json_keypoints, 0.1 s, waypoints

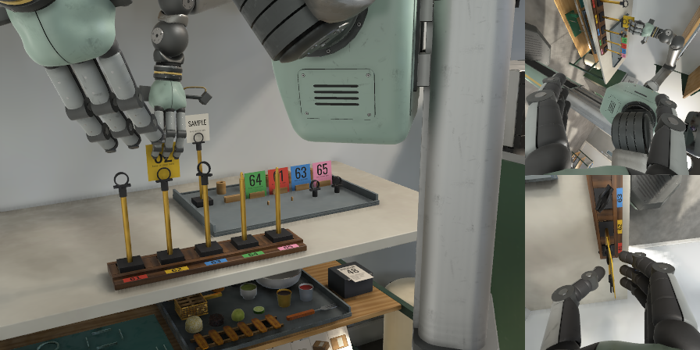R 481 -180 275, 6 16 -99, -68 73 7, 21, tips 0 -20 145, 23 18 147, 0 18 147, -23 18 147. L 207 367 495, 11 -88 -47, 24 -44 87, 126, tips 0 76 145, 23 -74 147, 0 -74 147, -23 -74 147. Base. Camera -89 827 527, 32 -91 -27, -95 -32 -3
{"right": {"points": [473.6, -199.2, 392.9, 495.5, -195.5, 273.2, 467.3, -165.5, 276.1], "thumb": [0.0, -20.4, 145.1], "index": [23.0, 18.1, 146.5], "middle": [0.0, 18.5, 147.0], "ring": [-23.0, 18.0, 147.0]}, "left": {"points": [193.6, 471.9, 551.6, 224.0, 334.9, 558.3, 189.1, 398.9, 431.6], "thumb": [0.0, 75.7, 144.9], "index": [23.0, -74.0, 146.6], "middle": [0.0, -74.0, 146.6], "ring": [-23.0, -74.0, 146.6]}, "base": [0.0, 0.0, 0.000]}

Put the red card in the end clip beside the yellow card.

{"right": {"points": [472.8, -199.3, 398.3, 497.0, -198.1, 278.3, 464.1, -163.0, 281.7], "thumb": [0.0, -24.4, 145.1], "index": [23.0, 21.8, 146.5], "middle": [0.0, 22.5, 147.0], "ring": [-23.0, 21.7, 147.0]}, "left": {"points": [193.3, 470.4, 553.1, 224.1, 333.4, 558.0, 189.0, 398.9, 432.2], "index": [23.0, -74.1, 146.5], "middle": [0.0, -74.1, 146.5], "ring": [-23.0, -74.1, 146.5]}, "base": [0.4, 0.9, 0.000]}
